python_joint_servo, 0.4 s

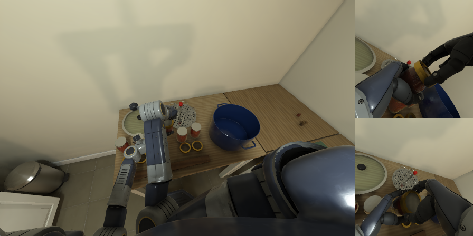R joints 97 -55 -110 99 -73 -79 27, 471 -44 247, 0 1 -100, 85 -53 0, 63, tips 15 9 125, 24 86 126, 6 87 126, -10 43 56, -22 42 51. L joints -7 1 -7 81 95 -39 -11, 471 -64 188, 0 -100 -7, -100 0 0, 62, tips 15 -13 124, 21 -100 126, 4 -80 126, -12 -87 122, -28 -105 102. Torso joints 689. Base. Camera 106 -16 744, 60 -14 -79, -23 -97 0
right.servo_j([1.696, -0.968, -1.923, 1.731, -1.273, -1.374, 0.468])
right.gripper.move(0.063)
right.move_thumb(0.015, 0.009, 0.125)
right.move_index(0.024, 0.086, 0.126)
right.move_middle(0.006, 0.087, 0.126)
right.move_ring(-0.010, 0.043, 0.056)
right.move_little(-0.022, 0.042, 0.051)
left.servo_j([-0.119, 0.013, -0.121, 1.420, 1.656, -0.685, -0.193])
left.gripper.move(0.062)
left.move_thumb(0.015, -0.013, 0.124)
left.move_index(0.021, -0.100, 0.126)
left.move_middle(0.004, -0.080, 0.126)
left.move_ring(-0.012, -0.087, 0.122)
left.move_little(-0.028, -0.105, 0.102)
torso.move(0.689)
base.move(0.000, 0.000, 0.000)

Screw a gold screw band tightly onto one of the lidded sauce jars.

right.servo_j([1.743, -1.037, -1.950, 1.568, -1.514, -1.479, 0.876])
right.gripper.move(0.048)
right.move_thumb(0.017, 0.044, 0.118)
right.move_index(0.022, 0.068, 0.125)
right.move_middle(0.006, 0.069, 0.122)
right.move_ring(-0.011, 0.043, 0.056)
left.servo_j([-0.119, 0.012, -0.121, 1.423, 1.655, -0.683, -0.192])
left.gripper.move(0.041)
left.move_thumb(0.016, -0.025, 0.123)
left.move_index(0.021, -0.093, 0.127)
left.move_middle(0.004, -0.072, 0.123)
left.move_ring(-0.012, -0.084, 0.121)
left.move_little(-0.028, -0.102, 0.104)
